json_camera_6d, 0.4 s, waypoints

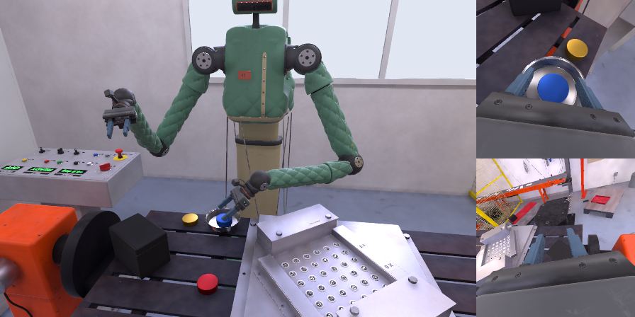R -425 -88 1043, 16 72 -68, -99 14 -8, 44. L -65 228 1265, -76 64 10, -21 -39 89, 82. Camera 793, -2 -91 -41
{"right": {"position": [-0.425, -0.088, 1.043], "rotation": [-0.034, -0.682, -0.730, -0.987, 0.136, -0.082], "gripper": 0.044}, "left": {"position": [-0.065, 0.228, 1.265], "rotation": [-0.616, -0.657, -0.434, -0.213, -0.392, 0.895], "gripper": 0.082}}

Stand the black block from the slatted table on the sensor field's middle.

{"right": {"position": [-0.442, -0.012, 1.113], "rotation": [-0.092, -0.622, -0.778, -0.988, 0.152, -0.005], "gripper": 0.028}, "left": {"position": [-0.094, 0.181, 1.191], "rotation": [-0.582, -0.623, -0.523, -0.271, -0.457, 0.847], "gripper": 0.082}}
